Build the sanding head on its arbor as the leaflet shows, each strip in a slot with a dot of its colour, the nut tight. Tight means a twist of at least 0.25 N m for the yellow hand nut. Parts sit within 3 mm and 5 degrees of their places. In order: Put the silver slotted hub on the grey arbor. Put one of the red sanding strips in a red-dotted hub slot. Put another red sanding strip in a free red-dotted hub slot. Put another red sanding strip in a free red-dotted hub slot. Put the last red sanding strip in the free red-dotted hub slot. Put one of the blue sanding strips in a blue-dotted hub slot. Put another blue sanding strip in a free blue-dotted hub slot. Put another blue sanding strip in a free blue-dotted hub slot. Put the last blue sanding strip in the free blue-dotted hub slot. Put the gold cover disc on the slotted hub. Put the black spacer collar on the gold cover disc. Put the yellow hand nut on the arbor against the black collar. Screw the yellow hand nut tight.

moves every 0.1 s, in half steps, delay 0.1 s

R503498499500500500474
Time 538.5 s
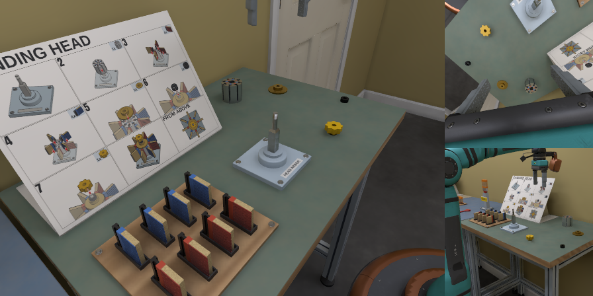C536 R528540409500600500409500457110

R497506505500504500500
R492518518500510500500
R478540538500518500500
R466562561500528500500
R455580577500534500500
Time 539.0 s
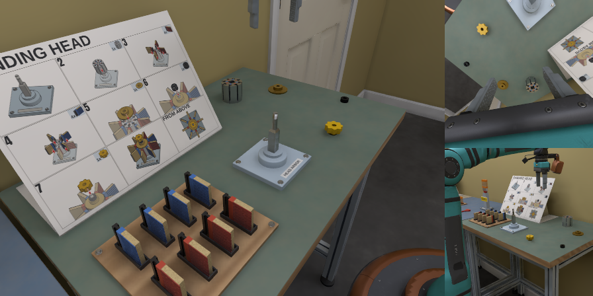C536 R526544413500600500407500463084

R451590586500540500500
R449594589502542501500
R448594590502544500500
R446594589502542500500
R448594590502542502500
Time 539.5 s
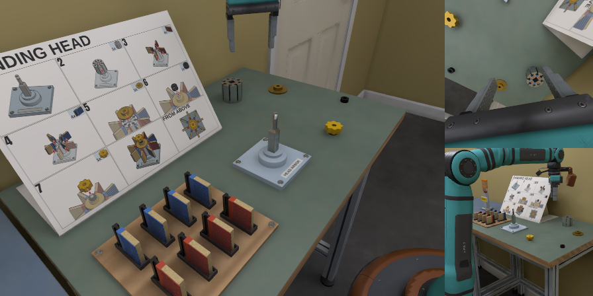C536 R515562430500600500400500490084

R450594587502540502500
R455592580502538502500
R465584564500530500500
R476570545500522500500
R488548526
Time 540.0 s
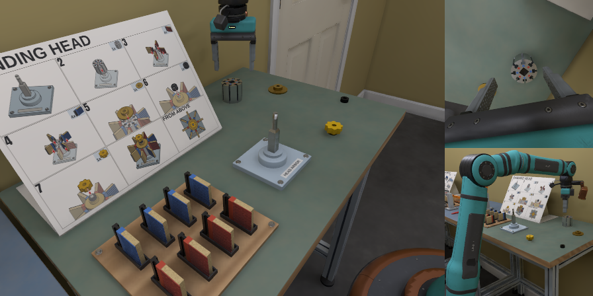C536 R505581446500600500401500516084

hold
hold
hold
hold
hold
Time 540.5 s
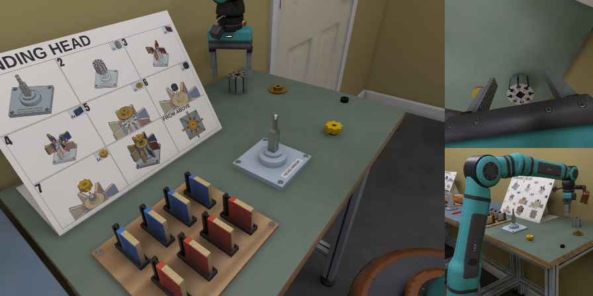C536 R504586449500600500402500520084

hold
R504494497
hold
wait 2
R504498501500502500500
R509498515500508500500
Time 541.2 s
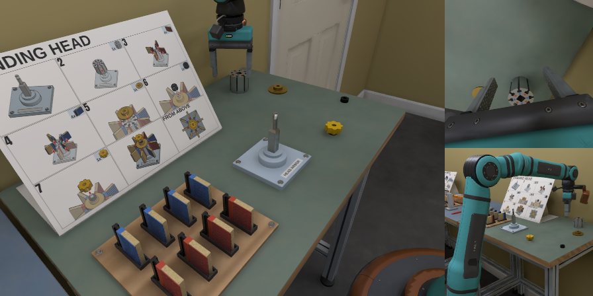C536 R504585448500600500402500520084

R515498532500518500500
R525498558500528500500
R530500575500536500500
R532500576500536500500
R525498561501530502500
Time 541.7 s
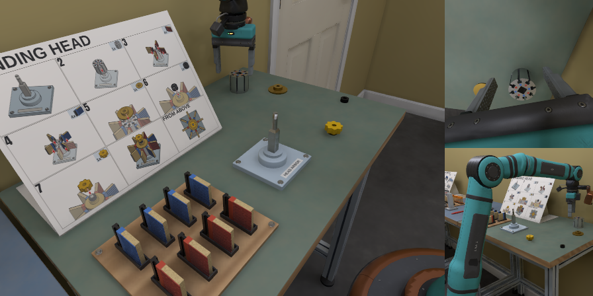C536 R507586456500600500405500532084

R517496536
R510496517502510499500
hold
hold
hold
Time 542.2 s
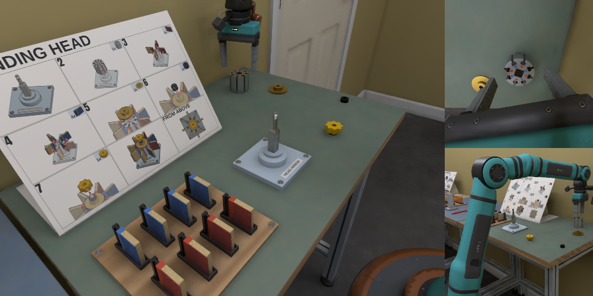C536 R510586464500600500411500545084

R504516498
R503536496
R503552496
R502554499
R502538499
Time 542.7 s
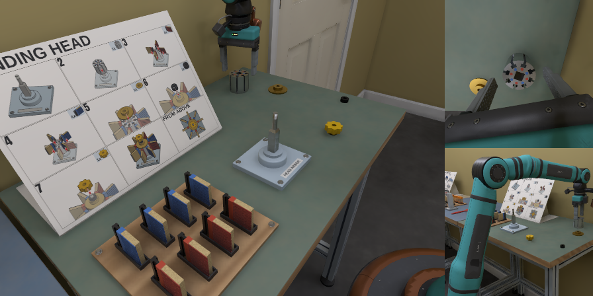C536 R510590464500600500411500545084

hold
hold
hold
hold
R502496499501500502460
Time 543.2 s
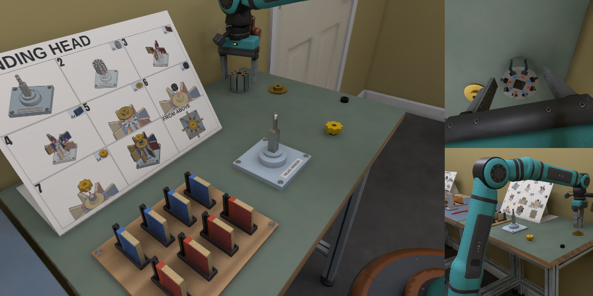C536 R510596464500600500411500545084

R502496499501500502460
R502496499500500500460
R503498501500500500490
R503486501500500500490
R503464501500500500490
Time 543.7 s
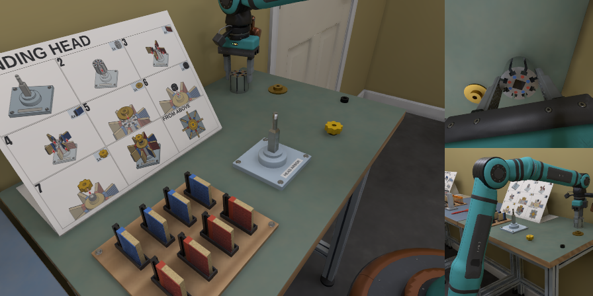C536 R510595464500600500411500545059

R502440499
R501420497
R503426496
hold
R502476499
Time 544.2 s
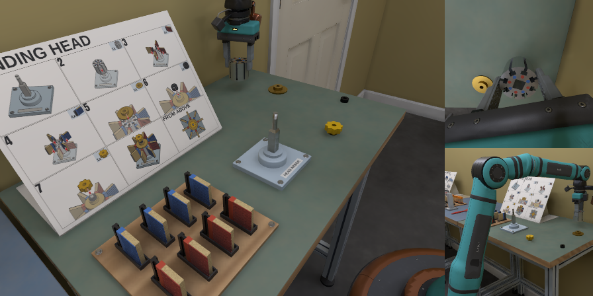C536 R510584464500600501411500545059

hold
hold
hold
R507488479501498502500
R510482453501494502500
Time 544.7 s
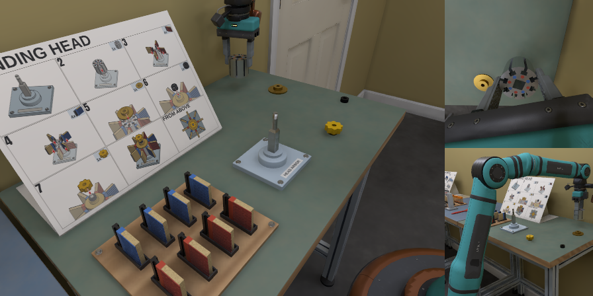C536 R510583464500600500411500545059

R514470412501490502500
R515460381500488500500
R518456361500486500500
R521454352498486501500
R523454351498486501500
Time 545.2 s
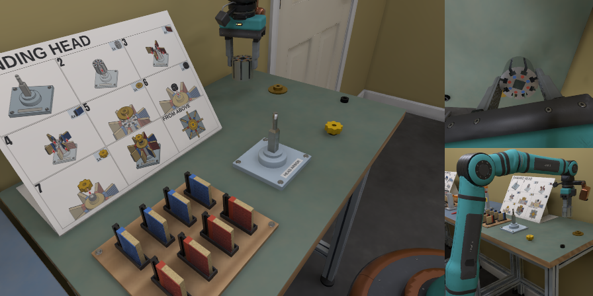C536 R512578444500600501408500538059

R523454348498486501500
R523454348500484500500
R523456345500484500500
R524454344498484501500
R523454344498486501500
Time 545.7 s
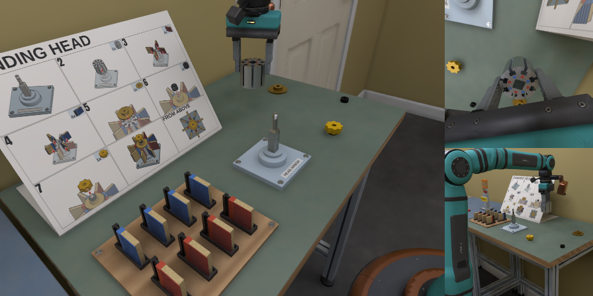C536 R516569414500600501404499529059

R522454346498486501500
R524454347498486501500
R523460352498484500500
R522466362498486500500
R518484388498488498500
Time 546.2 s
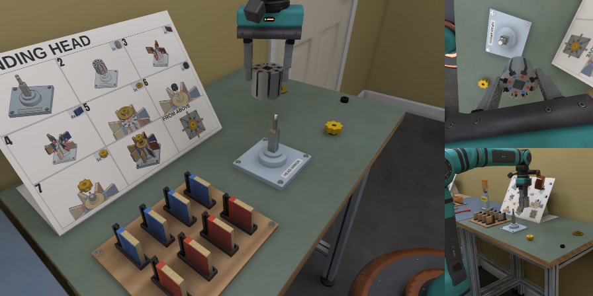C536 R520562387499600501402499520059

R512500419
R507508454
R503506479500498500500
R503500491
hold
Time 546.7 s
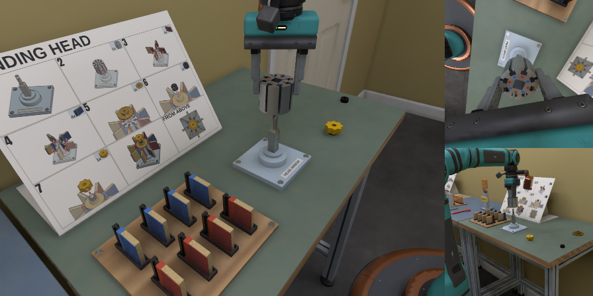C536 R522562371500600500401500514059

hold
hold
R504512501
R504528501500498500500
R504548501
R504554499
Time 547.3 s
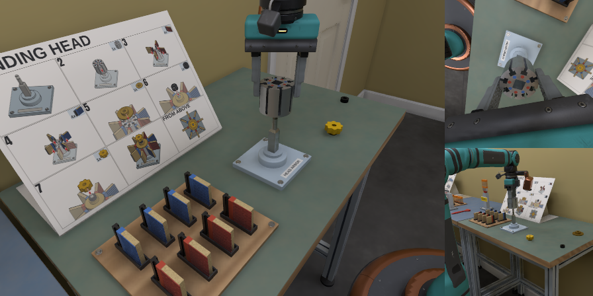C536 R523564371500600500401500514059

R504548499
R504536499
R504524499
R502518500
hold
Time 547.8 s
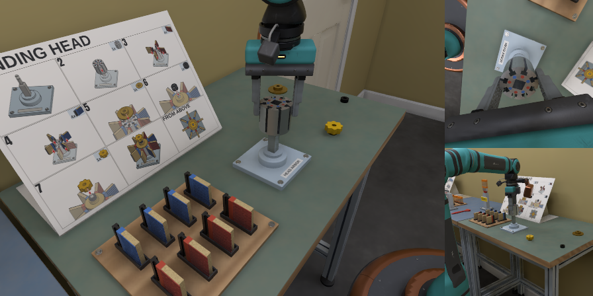C536 R523573371500600500401500513059

hold
hold
hold
R504514497
R504530497
